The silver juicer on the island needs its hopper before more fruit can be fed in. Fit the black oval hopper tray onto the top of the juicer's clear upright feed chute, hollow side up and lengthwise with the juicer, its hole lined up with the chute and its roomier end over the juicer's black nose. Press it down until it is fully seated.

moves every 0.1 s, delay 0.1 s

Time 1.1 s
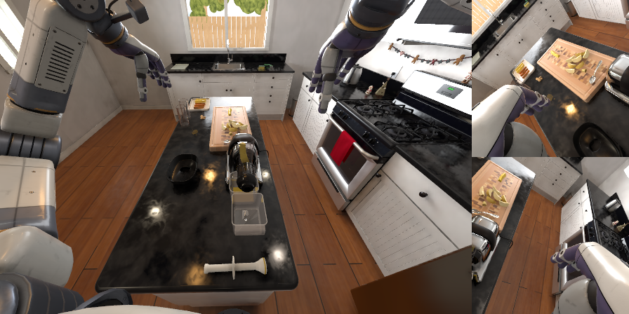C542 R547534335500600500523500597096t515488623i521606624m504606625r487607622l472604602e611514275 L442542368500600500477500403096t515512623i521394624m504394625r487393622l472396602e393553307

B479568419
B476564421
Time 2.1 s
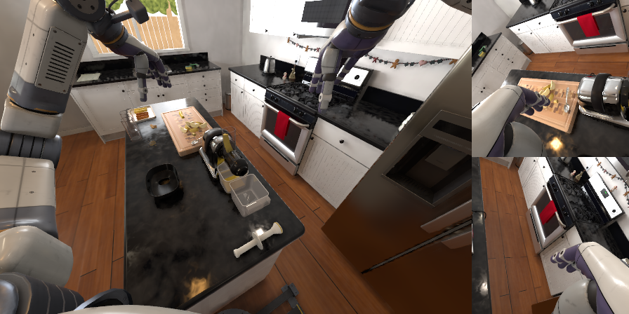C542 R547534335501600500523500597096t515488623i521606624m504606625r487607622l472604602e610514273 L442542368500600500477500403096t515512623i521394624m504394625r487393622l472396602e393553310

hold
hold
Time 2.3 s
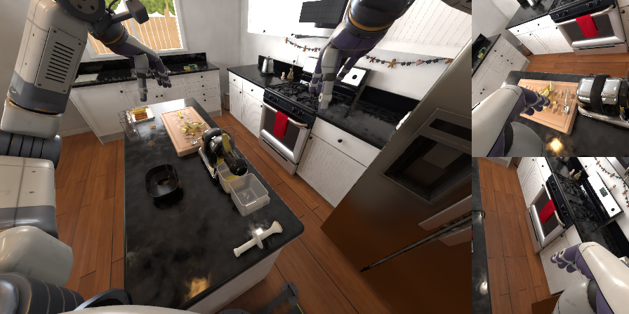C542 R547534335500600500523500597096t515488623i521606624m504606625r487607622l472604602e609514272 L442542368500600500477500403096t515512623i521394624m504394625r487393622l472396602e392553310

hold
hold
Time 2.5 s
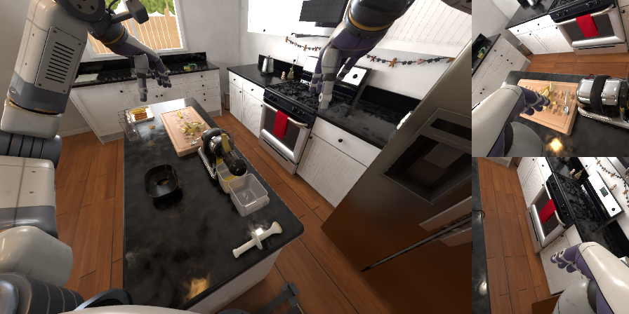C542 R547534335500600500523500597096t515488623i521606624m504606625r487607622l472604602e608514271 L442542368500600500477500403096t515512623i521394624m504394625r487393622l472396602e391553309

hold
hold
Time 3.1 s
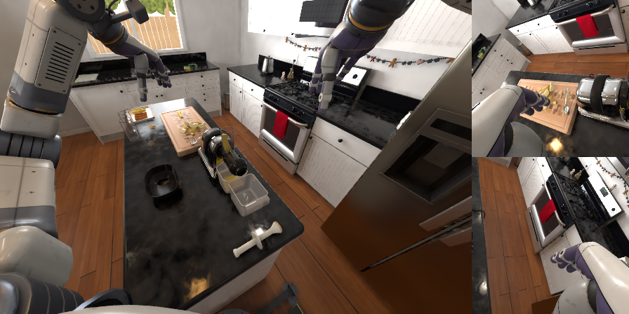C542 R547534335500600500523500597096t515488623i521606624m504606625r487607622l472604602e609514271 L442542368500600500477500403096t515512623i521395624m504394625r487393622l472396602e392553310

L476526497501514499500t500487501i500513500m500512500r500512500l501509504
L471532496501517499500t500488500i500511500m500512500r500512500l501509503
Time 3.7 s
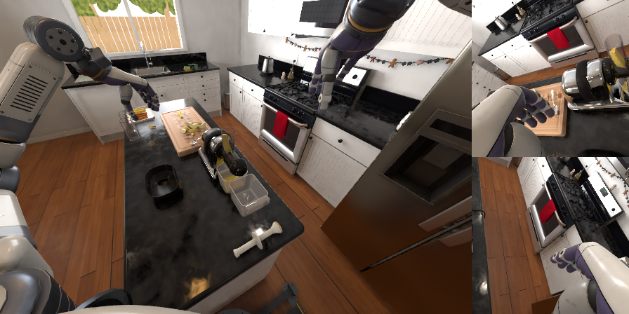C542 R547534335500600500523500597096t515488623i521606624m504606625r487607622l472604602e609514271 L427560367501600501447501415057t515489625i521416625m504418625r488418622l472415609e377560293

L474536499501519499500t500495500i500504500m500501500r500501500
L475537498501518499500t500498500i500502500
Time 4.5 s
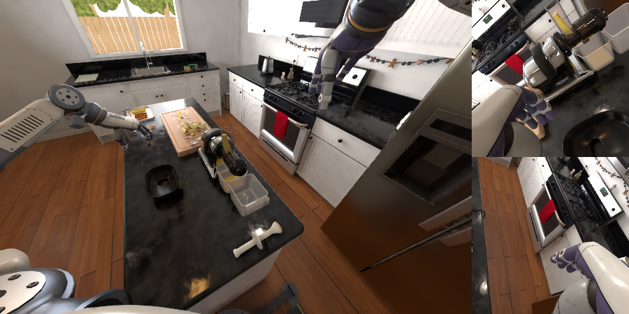C542 R547534335500600500523500597096t515488623i521606624m504606625r487607622l472604602e609514271 L409595366504600501415504448051t515487625i521420625m504420625r488419622l472417609e368562277

L488553500501514500500
L489552499501514500500
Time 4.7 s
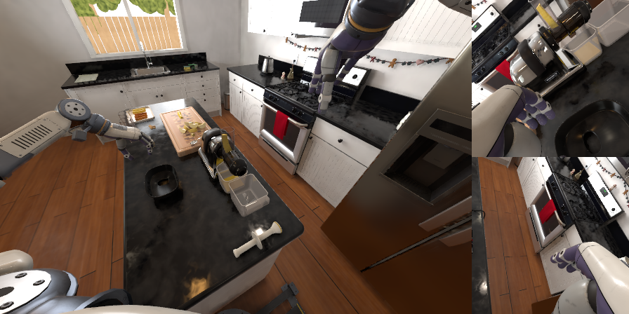C542 R547534335500600500523500597096t515488623i521606624m504606625r487607622l472604602e609514271 L406605366504600502410504456052t515487625i521420625m504420625r488419622l472417609e369564277

L490545499500512499500
L491535500500510500500
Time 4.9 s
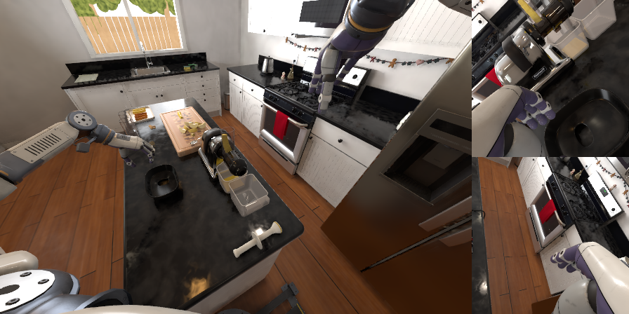C542 R547534335500600500523500597096t515488623i521606624m504606625r487607622l472604602e609514271 L404616366505600501406505465052t515487625i521420625m504420625r488419622l472417609e370567279

L493526500500507500500
L495519500501505500500
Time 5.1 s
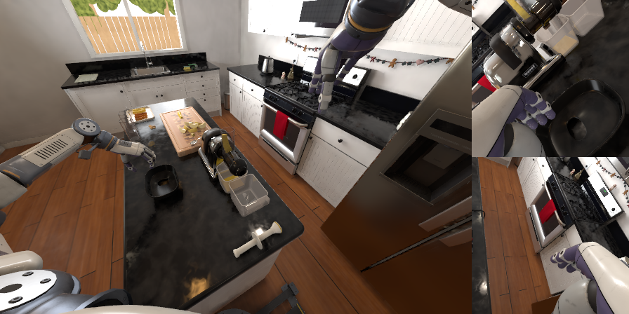C542 R547534335500600500523500597096t515488623i521606624m504606625r487607622l472604602e609514271 L402622366505600501404505471052t515487625i521420625m504420625r488419622l472417609e371570280

L497510499
hold
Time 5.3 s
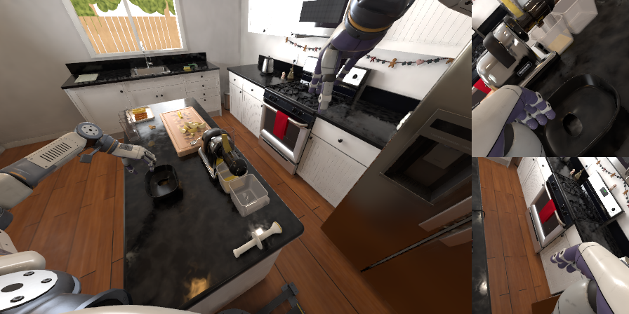C542 R547534335500600500523500597096t515488623i521606624m504606625r487607622l472604602e609514271 L401626366506600502404506474052t515487625i521420625m504420625r488419622l472417609e372572281

L500500500
hold
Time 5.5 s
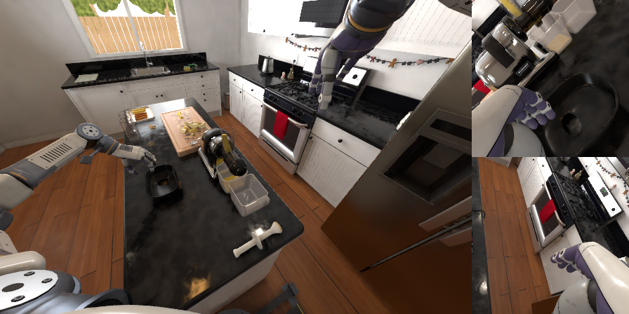C542 R547534335500600500523500597096t515488623i521606624m504606625r487607622l472604602e609514271 L401626366506600502404506474052t515487625i521420625m504420625r488419622l472417609e372572281

hold
L500509499499501501500
L500520498499502501500
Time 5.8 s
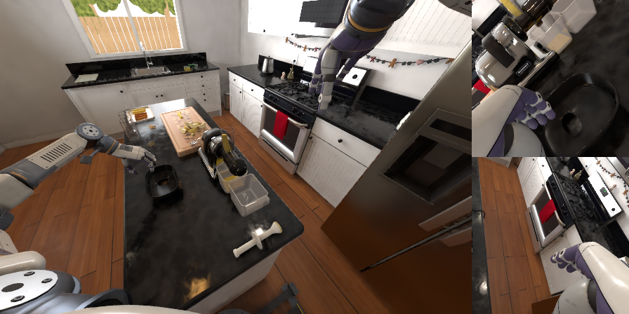C542 R547534335500600500523500597096t515488623i521606624m504606625r487607622l472604602e609514271 L401626366506600502404506474052t515487625i521420625m504420625r488419622l472417609e372573281

L500531498499502500500
L499535499500502500500e505511505
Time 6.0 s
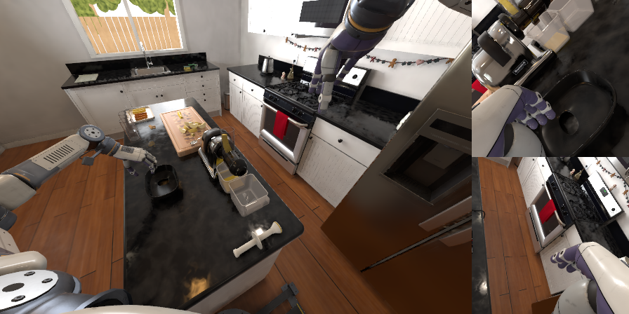C542 R547534335500600500523500597096t515488623i521606624m504606625r487607622l472604602e609514271 L401629365505600501403505475052t515487625i521420625m504420625r488419622l472417609e372574282

L499532499
L498526499
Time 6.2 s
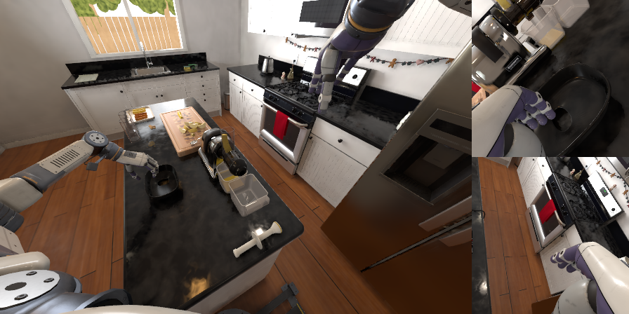C542 R547534335500600500523500597096t515488623i521606624m504606625r487607622l472604602e609514271 L401636365505600500403505476052t515487625i521420625m504420625r488419622l472417609e373576283

L499518499
L500511499
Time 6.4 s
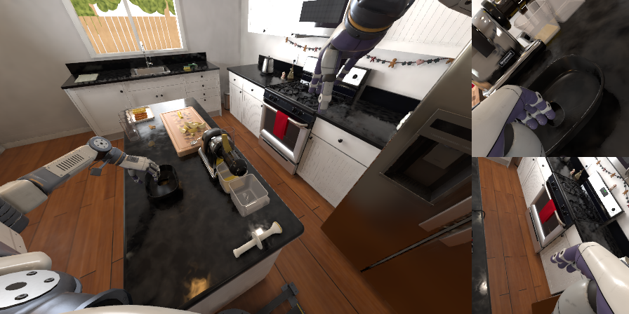C542 R547534335500600500523500597096t515488623i521606624m504606625r487607622l472604602e609514271 L401642365505600500403505477052t515487625i521420625m504420625r488419622l472417609e374578283

L500505500
L500502500
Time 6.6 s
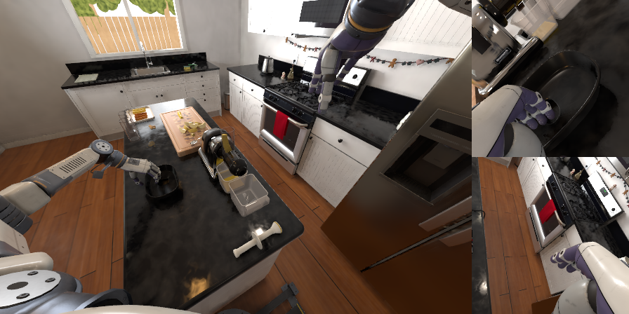C542 R547534335500600500523500597096t515488623i521606624m504606625r487607622l472604602e609514271 L401644365505600501403505477052t515487625i521420625m504420625r488419622l472417609e375579284

hold
hold
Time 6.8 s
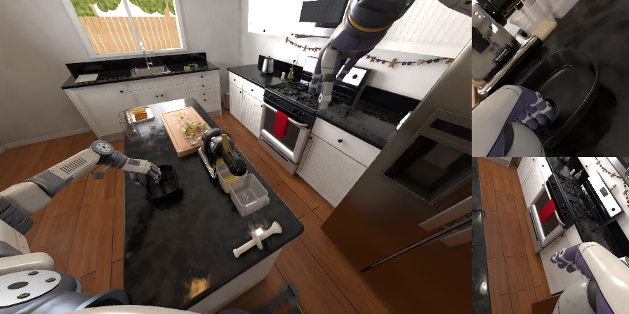C542 R547534335500600500523500597096t515488623i521606624m504606625r487607622l472604602e609514271 L401645365505600501403505477052t515487625i521420625m504420625r488419622l472417609e375580284

Lt502485500i500508501m500508501
Lt501483500i502509500m499510499
Lt501483500i502513498m500513496
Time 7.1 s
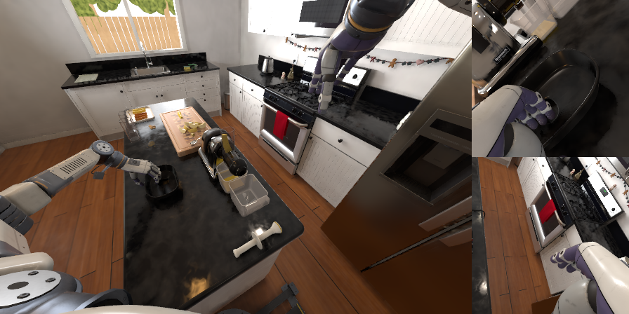C542 R547534335500600500523500597096t515488623i521606624m504606625r487607622l472604602e609514271 L401645365505600501403505477048t515484625i521421626m504421626r488419622l472417609e375579284

Lt502483499i501513497m500513496
Lt502486499i499513497m501512495
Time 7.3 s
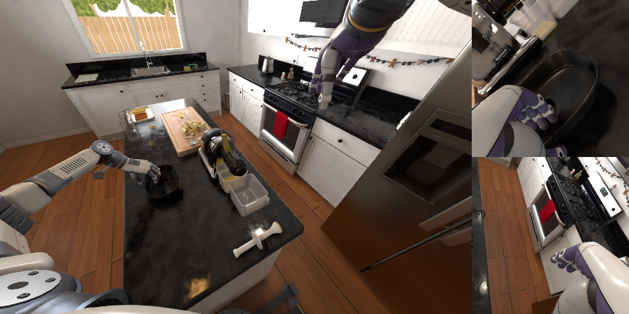C542 R547534335500600500523500597096t515488623i521606624m504606625r487607622l472604602e609514271 L401645365505600501403505477027t516471625i523429625m504430624r488419622l472417609e375579284

Lt501489499i499513496m501512495
Lt501494499i499512495m501511494
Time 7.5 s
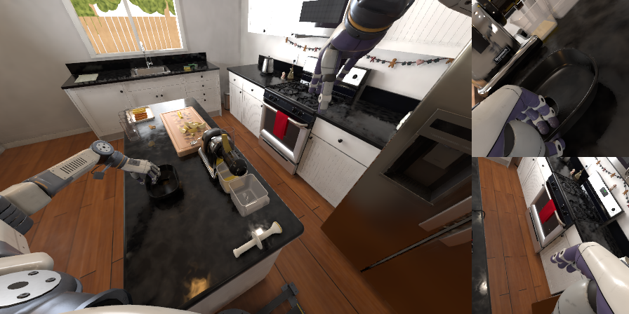C542 R547534335500600500523500597096t515488623i521606624m504606625r487607622l472604602e609514271 L400645365505600501403505477009t518462624i522438623m504438621r488419622l472417609e375579284

Li499512495m500510495
Lt500494497i498512494m500510495
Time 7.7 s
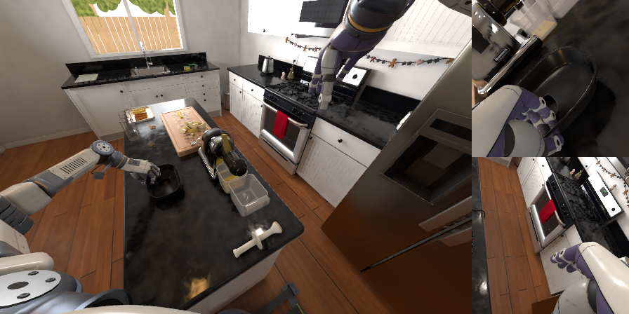C542 R547534335500600500523500597096t515488623i521606624m504606625r487607622l472604602e609514271 L400645365505600501403505477000t518459624i522443621m505445618r488419622l472417609e375579284

Lt499494497i498511494m500510494
Lt498491496i499511493m501510492
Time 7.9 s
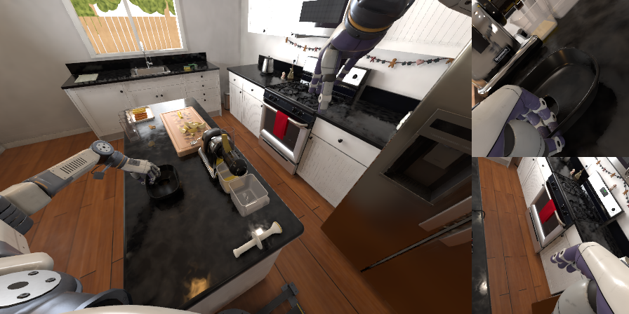C542 R547534335500600500523500597096t515488623i521606624m504606625r487607622l472604602e609514271 L400645365505600501403505477000t518462625i521448620m504449616r488419622l472417609e375579284

Lt498485495i500511494
Lt498478492i500509495
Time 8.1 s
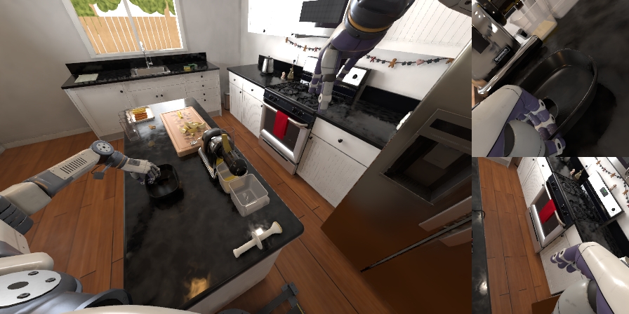C542 R547534335500600500523500597096t515488623i521606624m504606625r487607622l472604602e609514271 L400645364505600501403505477000t518465625i520451618m506452614r488419622l472417609e375579284

L500495500t497474491m500506496
L500487500
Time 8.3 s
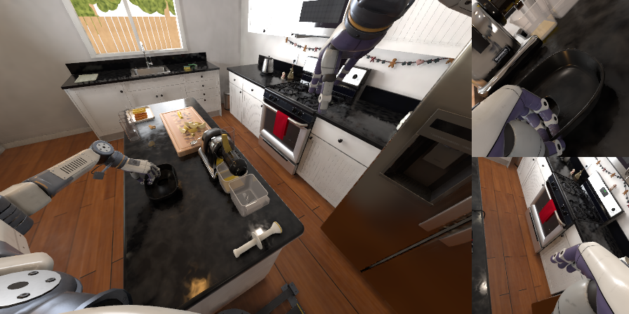C542 R547534335500600500523500597096t515488623i521606624m504606625r487607622l472604602e609514271 L400645365505600501403505477000t517466625i523452617m505453613r488419622l472417609e375579284

L501475500
L503466501t496485495
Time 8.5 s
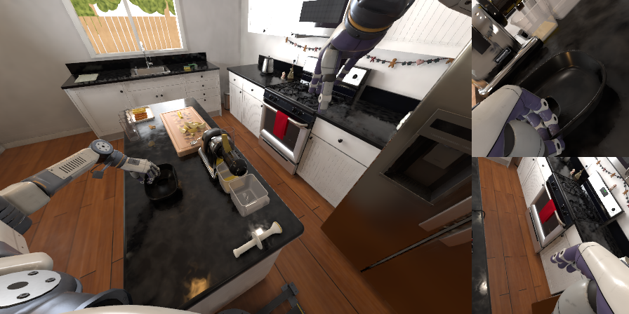C542 R547534335500600500523500597096t515488623i521606624m504606625r487607622l472604602e609514271 L401643364505600501403505477000t516464625i522452618m505452614r488419622l472417609e374579283

L507456502500499499500t496480492
L511448503501499498500t495477491
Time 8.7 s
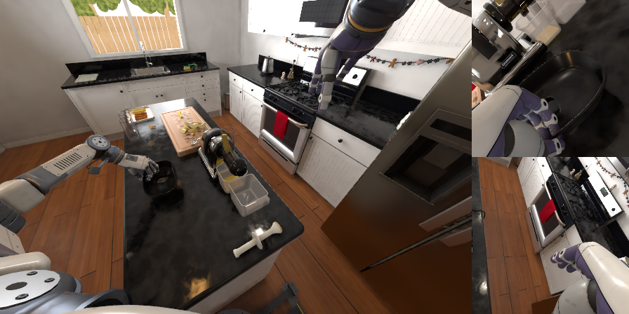C542 R547534335500600500523500597096t515488623i521606624m504606625r487607622l472604602e609514271 L401637365505600501403505477000t516465626i522452618m505452614r488419622l472417609e373576282

L513443503502499497500t495474489
L514441501502499497500t495471488
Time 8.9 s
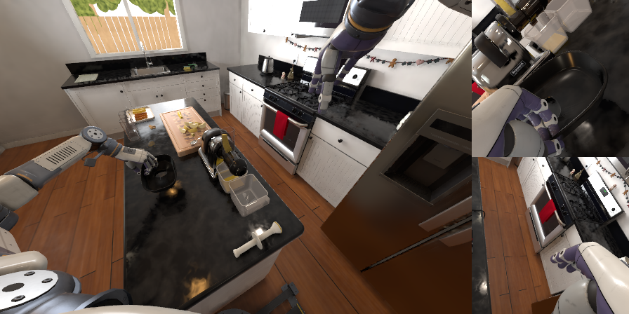C542 R547534335500600500523500597096t515488623i521606624m504606625r487607622l472604602e609514271 L403626365506600501403506476000t516465625i522452618m505452614r488419622l472417609e372573282

L513444501501499497500t495471488
L510455501501499498500
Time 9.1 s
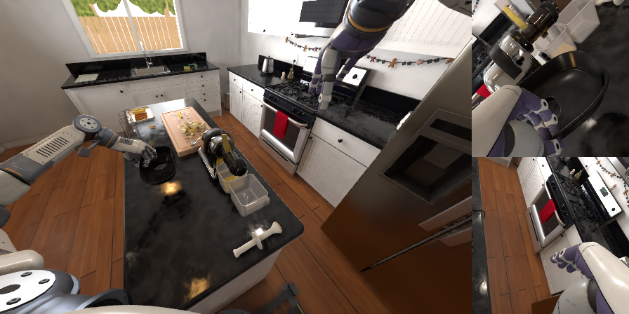C542 R547534335500600500523500597096t515488623i521606624m504606625r487607622l472604602e609514271 L406615366507600503403508475000t515464625i522452618m505451614r488419622l472417609e371570281

L507471502501499498500
L503487501
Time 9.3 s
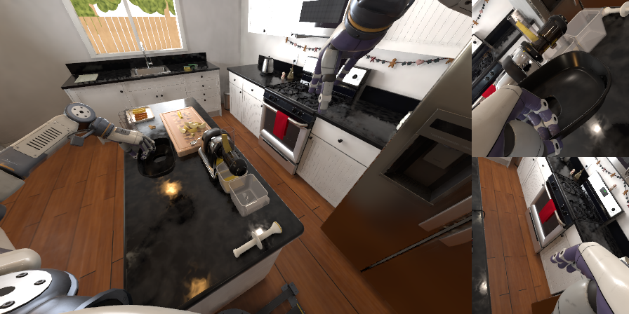C542 R547534335500600500523500597096t515488623i521606624m504606625r487607622l472604602e609514271 L408605366509600504404509475000t514464625i522452618m505451614r488419622l472417609e371568282

hold
L500500500
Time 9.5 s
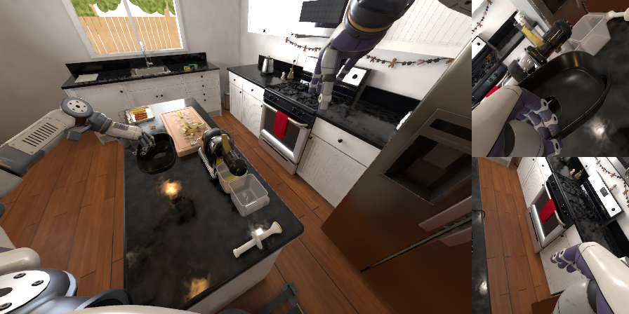C542 R547534335500600500523500597096t515488623i521606624m504606625r487607622l472604602e609514271 L409602366509599504404510474000t514464625i522452618m505451614r488419622l472417609e371568282

hold
L502498500
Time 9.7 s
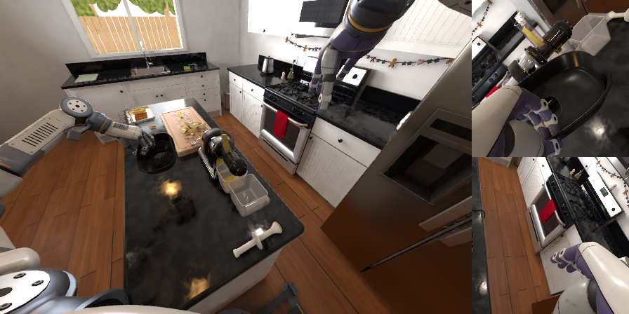C542 R547534335500600500523500597096t515488623i521606624m504606625r487607622l472604602e609514271 L409602366510599504404510474000t514464625i522452618m505451614r488419622l472417609e371568282

L508490501499500499500
L516481502e503498508
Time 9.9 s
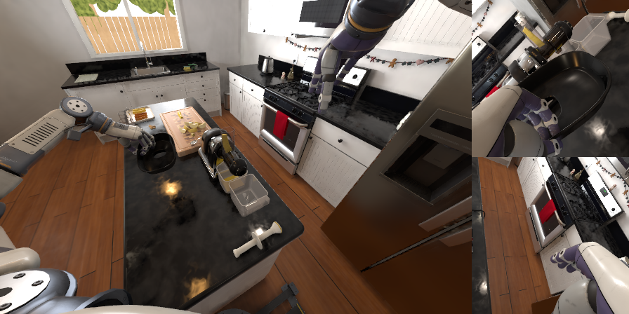C542 R547534335500600500523500597096t515488623i521606624m504606625r487607622l472604602e609514271 L409601366510599504404510474000t514464625i522452618m505451614r488419622l472417609e371568282

L525470504499499498500
L531463505498498497500
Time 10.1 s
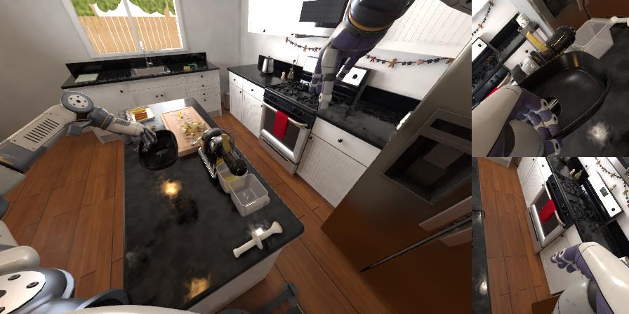C542 R547534335500600500523500597096t515488623i521606624m504606625r487607622l472604602e609513271 L413596367510599503404511474000t514464625i522452618m505451614r488419622l472417609e372567284

L534458504498498497500
L535458503498499497500
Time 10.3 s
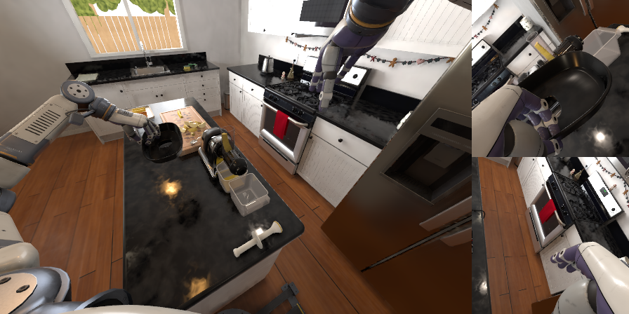C542 R547533335500600500523500597096t515488623i521606624m504606625r487607622l472604602e609514271 L420588368513599502405513472000t514464625i522452618m505451614r488419622l472417609e373567287

L536458503498499497500
L539459504498498496500
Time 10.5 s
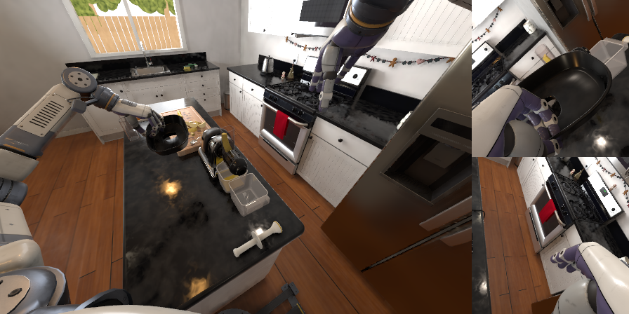C542 R547533335500600500523500597096t515488623i521606624m504606625r487607622l472604602e609514271 L426580368514599501405514472000t514464625i522452618m505451614r488419622l472417609e376567291

L543463505498498497500
L546470506498499497500
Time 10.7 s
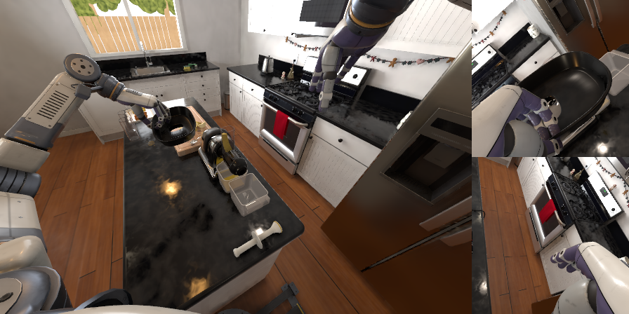C542 R547533335500600500523500597096t515488623i521606624m504606625r487607622l472604602e609514271 L434572369517599500406516470000t513464625i522452618m505451614r488419622l472417609e380566296

L551479505499499497500
L553487505499498497500e521498521
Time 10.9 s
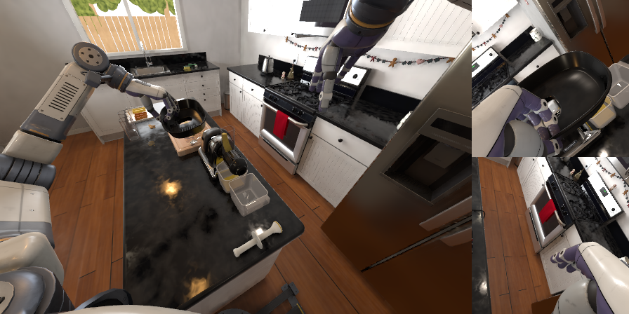C542 R547533335500600500523500597096t515488623i521606624m504606625r487607622l472604602e609514271 L444566370518598498406517469000t513464625i522452618m505451614r488419622l472417609e384566302

L554496505499498497500
L553503507498499497500
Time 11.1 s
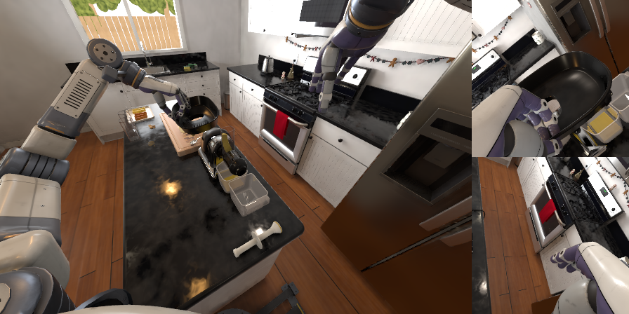C542 R547534335500600500523500597096t515488623i521606624m504606625r487607622l472604602e609514271 L455565371520598498407518468000t513464625i522452618m505451614r488419622l472417609e388566306

L547506507498499497500
L538504507
